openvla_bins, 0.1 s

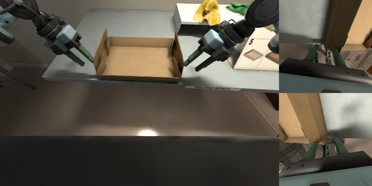R 219 -112 406, -41 43 80, 91 24 34, 55. L -226 -135 419, 41 47 78, 91 -16 -38, 50. Base. Head 0 60. Camera 391, 0 -50 -87

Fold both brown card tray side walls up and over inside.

140 129 130 128 126 131 116 118 129 131 128 129 128 117 128 128 128 128 128
